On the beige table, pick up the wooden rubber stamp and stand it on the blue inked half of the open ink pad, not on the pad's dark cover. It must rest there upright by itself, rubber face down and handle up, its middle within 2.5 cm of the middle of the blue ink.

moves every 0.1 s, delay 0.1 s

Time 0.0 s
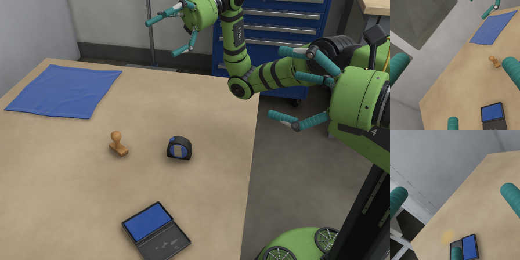C541 R479582430427513433432502574102e537642472 L534573365420513559560528575102e583628299

hold
R498505500
R495512500
R489526500501500499500
R481541500502501498500
R476552500505503494500
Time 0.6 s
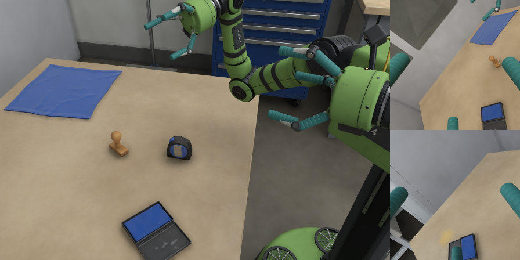C541 R477586430427513433432502574102e540647470 L534573364420513559560528575102e583628299

R473556502509505490500
R474553502513507487500
R477548503515508485500
R479543502516509484500
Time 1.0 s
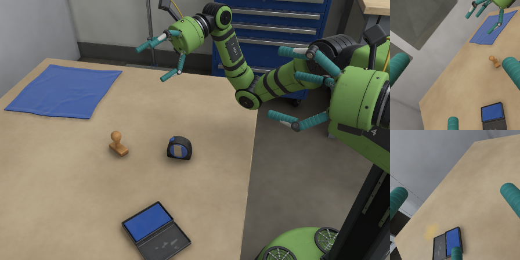C541 R468604430426527439437501577102e544649470 L534573365420513559560528575102e583628299

R479539501516509483500
R479537501517509483500
R479536501517509483500
R480536501516509484500
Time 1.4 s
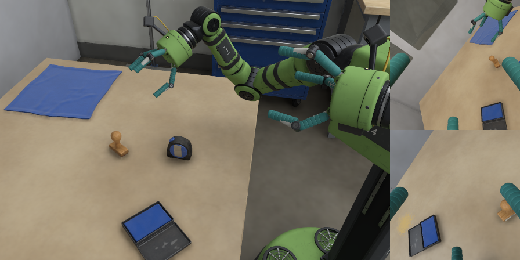C541 R461618430428554455445496583102e540642476 L534573364420513559560528575102e583628299

R480536501516509484500e481472508
R480536502516509484500
R480535503516509483500
R479535503516509483500
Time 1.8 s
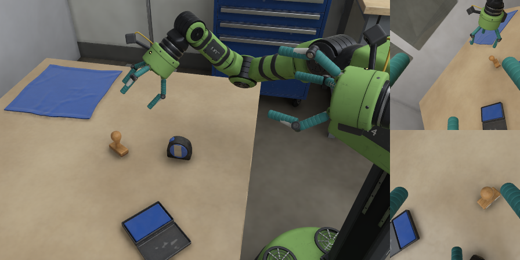C541 R455628430435570471451491587102e534632478 L534573365420513559560528575102e583628299

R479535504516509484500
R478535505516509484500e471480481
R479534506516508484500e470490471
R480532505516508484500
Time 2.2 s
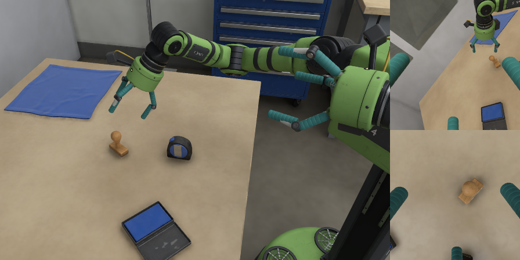C541 R448640431448585492458483589102e525624473 L534573365420513559560528575102e583628299

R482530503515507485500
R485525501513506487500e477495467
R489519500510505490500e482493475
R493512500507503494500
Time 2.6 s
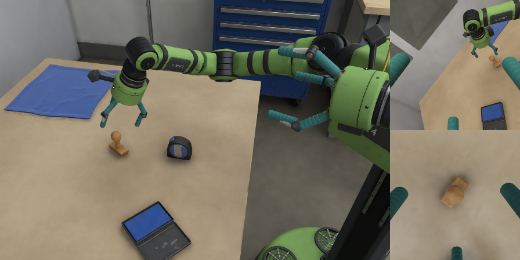C541 R442649433462592510461475589102e517623462 L534573364420513559560528575102e583628299

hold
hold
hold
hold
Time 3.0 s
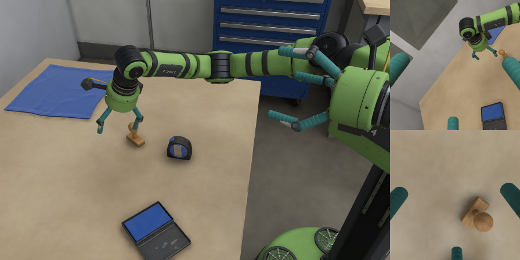C541 R441651433466593515462472588102e515622460 L534573364420513559560528575102e583628299

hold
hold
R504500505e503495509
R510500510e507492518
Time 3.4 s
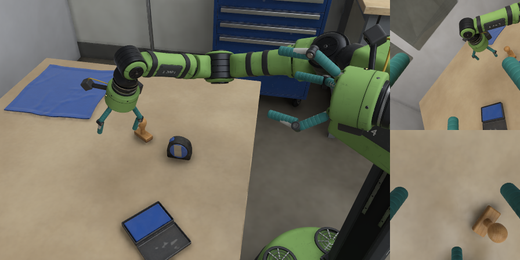C541 R441651433466593515462472588102e516622460 L534573364420513559560528575102e583628299

R520501520500501499500e514488531
R529502527501501498500e521487539
R534502533e526483544
R535503533501501498500
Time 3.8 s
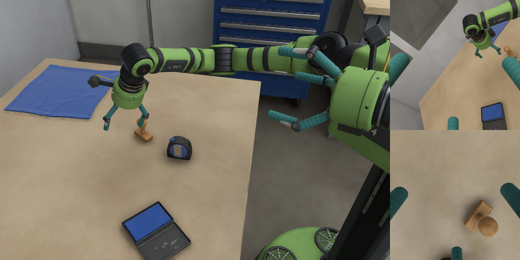C541 R447652439467593516463472588102e521618472 L534573364420513559560528575102e583628299

R530504528
R522505520
R513504511
R506502504500500499500
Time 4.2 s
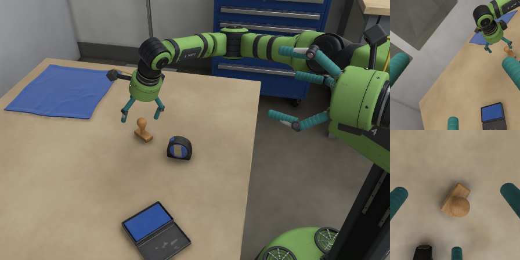C541 R456653448468593517463471588102e528611483 L534573365420512559560528575102e583628299

R502501501
hold
hold
R499504501
R499510501501500500490
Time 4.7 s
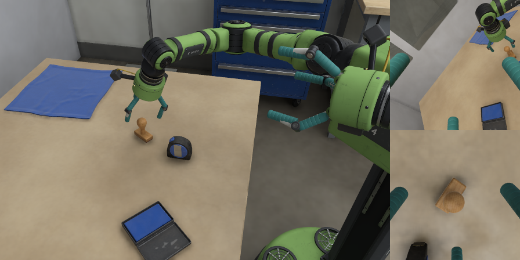C541 R457654449468593517463472588102e528610483 L534573365420513559560528575102e583628299

R499519502
R499525502500500500480
R498528502
R498526502500500500489
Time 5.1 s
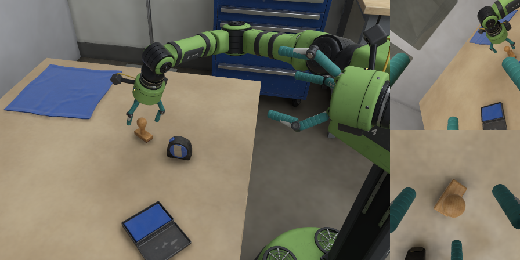C541 R456659449468593517463471588081e529612483 L534573364420513559560528575102e583628299

R498520501
R498514501
R499508501
hold
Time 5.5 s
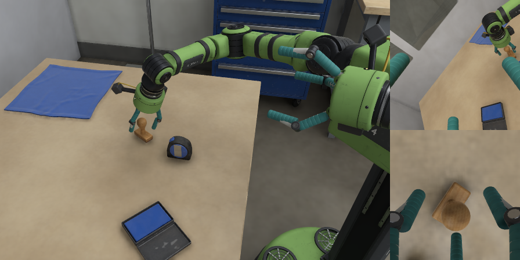C541 R456666449468593517463471588071e529614482 L534573364420513559560528575102e583628299

hold
R500500500500500500460
R500500499500500500460
R500500499500500500460
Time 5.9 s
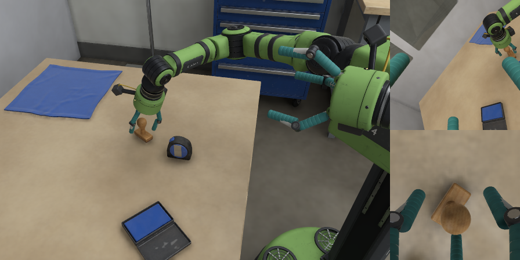C541 R456666450468593517463471588064e529614482 L534573365420513559560528575102e583628299

R500500500500500500460
hold
hold
R500499500
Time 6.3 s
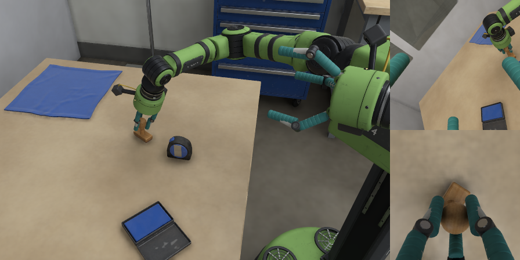C541 R456666450468593517463471588028e529614482 L534573364420513559560528575102e583628299

R500495500
R500488500
R500480500
R500474501
R500473501
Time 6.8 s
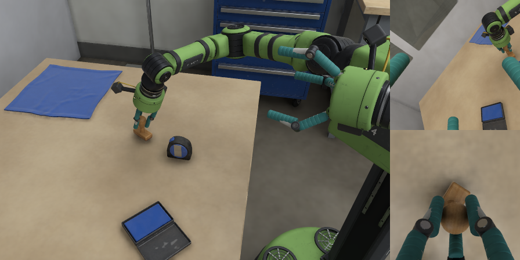C541 R456663450468593517463471588028e529612483 L534573365420513559560528575102e583628299

R500477501
R500484500
hold
R500497500
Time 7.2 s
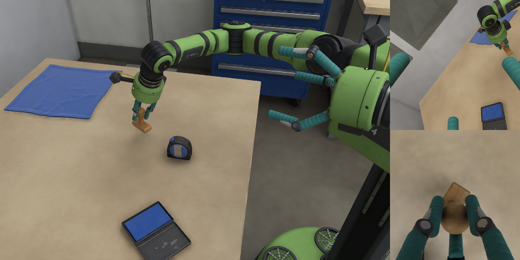C541 R456656450468593517463471588028e528610483 L534573365420513559560528575102e583628299

hold
hold
R501499493500497500500
R502498485500493500500
R503496471500487500500
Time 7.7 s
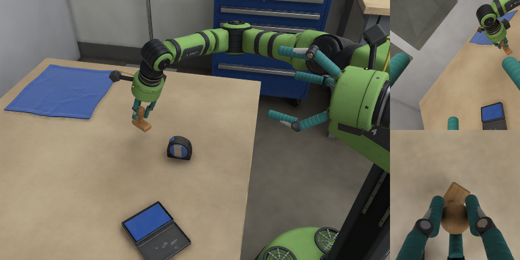C541 R456655447468593516459471587028e528611482 L534573365420513559560528575102e583628299

R504496460500481500500
R506495451500477500500
R507496447500475500500
R508496445500474500500
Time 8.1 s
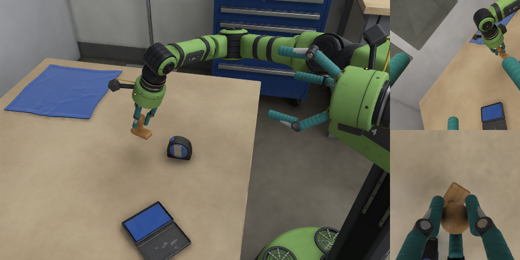C541 R458654434465593509442471576028e525615478 L534573365420513559560528575102e583628299

R509497445500474500500
R509498445500474500500
R509498445501474500500
R508499444500474500500
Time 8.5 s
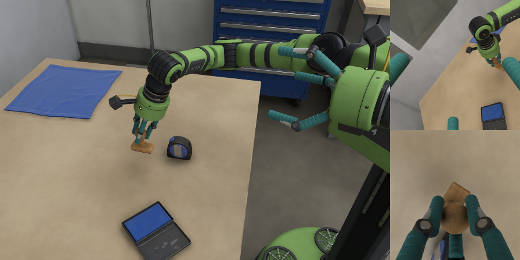C541 R461653417464593499423471556028e521620471 L534573365420513559560528575102e583628299

R508499444500474500500
R509501445500474500500
R509501446500474500500
R509502445500474500500
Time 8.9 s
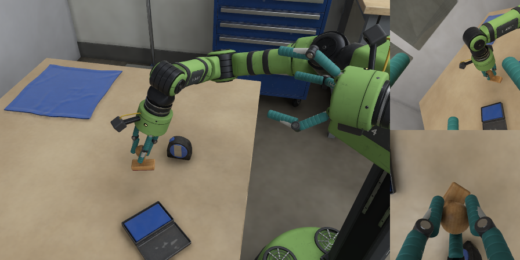C541 R465653397466593488409470528028e517624462 L534573365420513559560528575102e583628299

R508503444500474500500
R509506443500474500500
R509508444500474500500e491511464
R509511448500476500500
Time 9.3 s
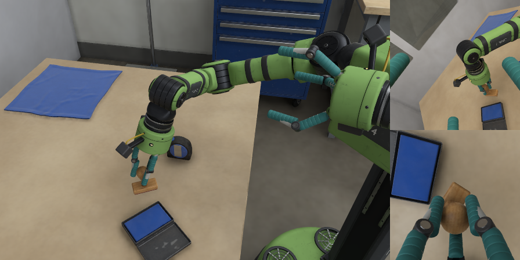C541 R467655381470594481404471504028e514627450 L534573364420513559560528575102e583628299

R507513454500478500500
R505514466500484501500
R504514477
R502510488
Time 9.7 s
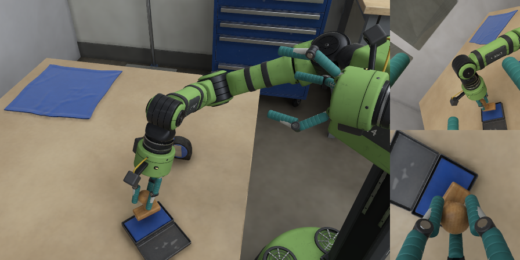C541 R469659369475594475406470485028e513629442 L534573364420513559560528575102e583628299

hold
R500502499500499500500
R500501500
hold
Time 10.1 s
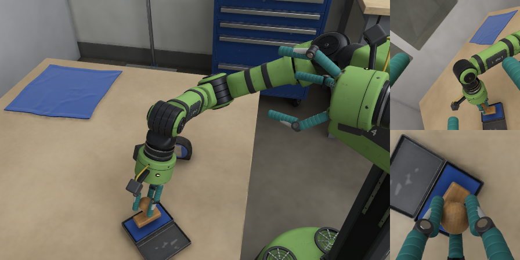C541 R470660367475593475406470483028e513630441 L534573364420513559560528575102e583628299

hold
R500503500
R500506500
R500508500
R501507500500500500531
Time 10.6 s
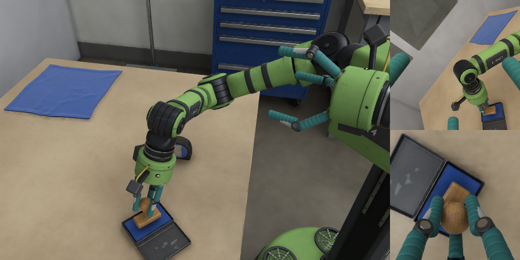C541 R470662367475593475406470483028e513630441 L534573364420513559560528575102e583628299

R501505500
hold
hold
hold
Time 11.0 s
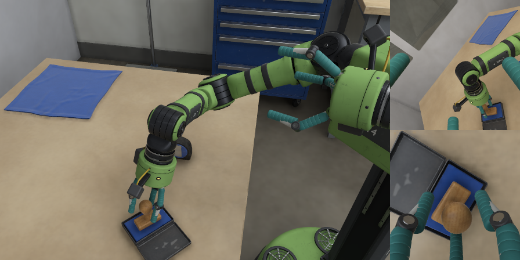C541 R470663367475593475406470483059e513631442 L534573365420513559560528575102e583628299

hold
R500499501500500500515
R501494502
R502487503500500500530
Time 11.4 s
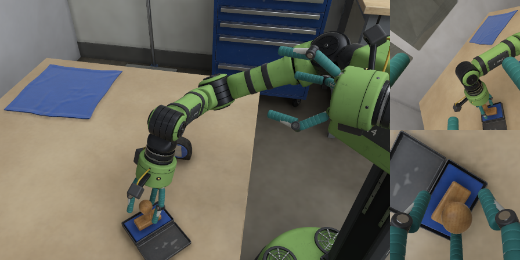C541 R470663367475593475406470483073e513631442 L534573364420513559560528575102e583628299

R503475504
R505464505500500500512
R506455505
R506452505
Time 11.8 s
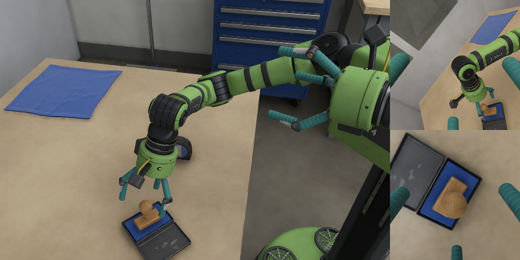C541 R471653369475593475406470483102e512627442 L534573365420513559560528575102e583628299

R505459504
R504469504
R502482502
hold
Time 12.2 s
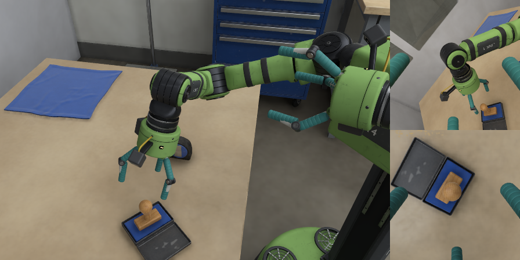C541 R473642370475593475406470483102e510622442 L534573364420512559560528575102e583628299

hold
R500500500
hold
hold
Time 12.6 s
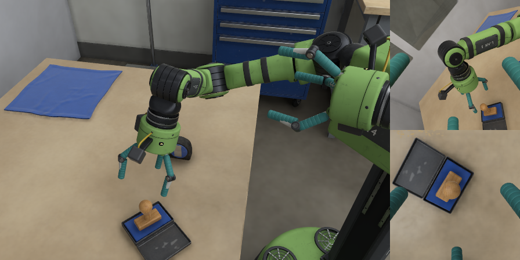C541 R473641370475593475406470483102e509622441 L534573364420513559560528575102e583628299

hold
hold
hold
hold
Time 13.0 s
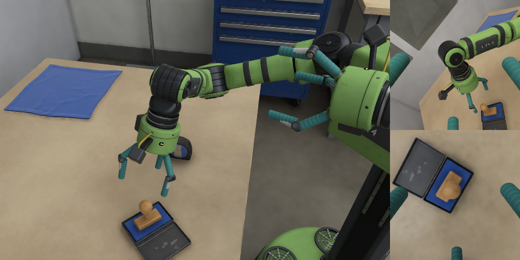C541 R473641370475593475406470483102e509622441 L534573364420513559560528575102e583628299

hold
hold
hold
hold
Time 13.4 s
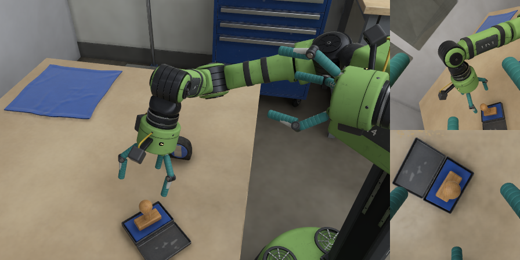C541 R473641370475593475406470483102e509622441 L534573364420513559560528575102e583628299

done
